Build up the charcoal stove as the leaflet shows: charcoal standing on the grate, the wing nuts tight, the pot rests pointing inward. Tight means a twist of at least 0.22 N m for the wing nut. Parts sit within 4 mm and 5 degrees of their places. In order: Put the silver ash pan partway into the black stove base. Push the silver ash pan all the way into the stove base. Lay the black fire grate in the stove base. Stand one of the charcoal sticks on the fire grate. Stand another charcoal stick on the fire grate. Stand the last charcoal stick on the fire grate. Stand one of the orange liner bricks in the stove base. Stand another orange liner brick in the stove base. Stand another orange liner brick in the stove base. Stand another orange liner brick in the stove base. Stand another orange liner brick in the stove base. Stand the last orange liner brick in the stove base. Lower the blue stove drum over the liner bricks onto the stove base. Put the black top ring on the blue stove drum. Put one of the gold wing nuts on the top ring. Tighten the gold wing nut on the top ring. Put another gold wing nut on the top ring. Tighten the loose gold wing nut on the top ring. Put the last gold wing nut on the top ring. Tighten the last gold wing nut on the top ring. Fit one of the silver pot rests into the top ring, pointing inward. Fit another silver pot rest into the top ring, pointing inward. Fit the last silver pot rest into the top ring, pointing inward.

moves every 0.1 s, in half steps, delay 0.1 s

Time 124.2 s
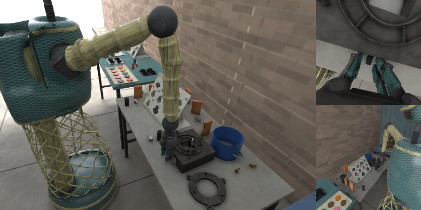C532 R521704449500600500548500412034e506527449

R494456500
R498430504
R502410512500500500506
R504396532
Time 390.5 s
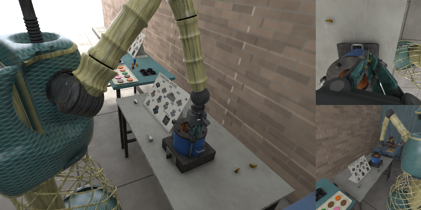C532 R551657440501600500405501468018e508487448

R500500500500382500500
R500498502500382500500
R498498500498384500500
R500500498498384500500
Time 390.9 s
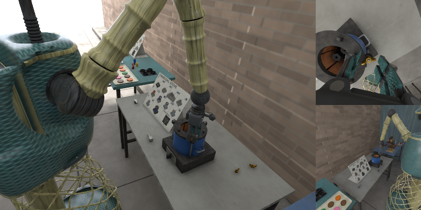C532 R551657439501600500466500406048e513485435

R500500500500384500500
R500500502500384500500
R498498500500384500500
R498498500500384500500
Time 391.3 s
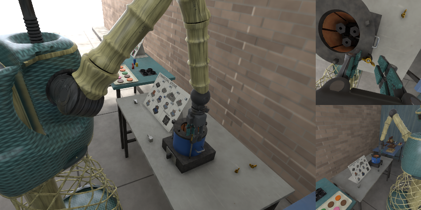C532 R551657439500600500562500421048e518485422

R498500500498384500500
R500500500498384500500
R500498502500384500500
R498500500500384500500
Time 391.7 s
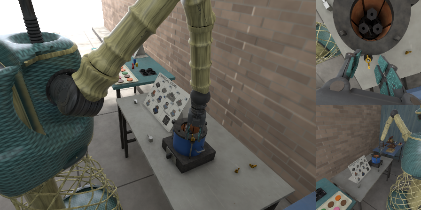C532 R551657439500600500599500488048e521486413

R498500498500384500500
R500500500500384500500
R500500502500382500500
R500500500500384500500
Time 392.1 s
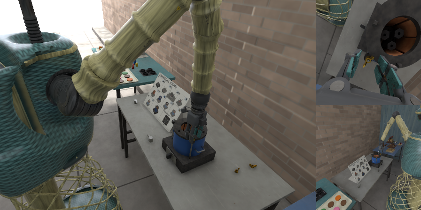C532 R551657439500600500572500570048e526490397

R498500500500384500500
R500500500500386498500e523544414
R498500502500386498500
R498498502498392500500e517546430
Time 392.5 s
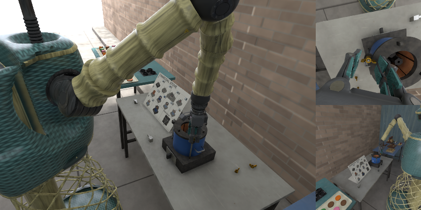C532 R551657439501600500491500600048e532499376

R498498500498394500500
R500500500500392500500
R500500500500394500500e513540450
R498500500498418500462
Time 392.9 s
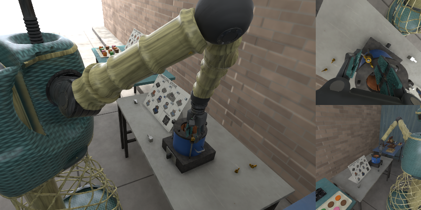C532 R551657439501600500421500561048e535508363

R498500502500462500500
R498500502500490500500
hold
R500498502500502500497
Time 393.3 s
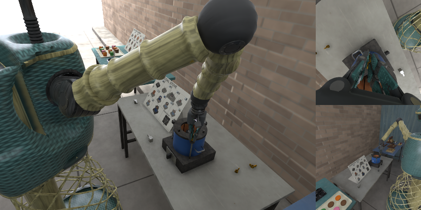C532 R551657439501600500407501537010e536512358

hold
R500498502500524500503e498494506
R500498500500568500500
R498500502500598500500e491466542
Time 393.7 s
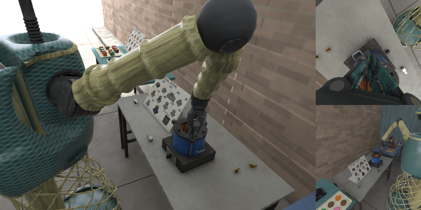C532 R551657439500600500419500559008e535509361

R498500500500606500500
R498500500500610500500e485458556
R498498500500610500500
R500498500500612500500e481456570
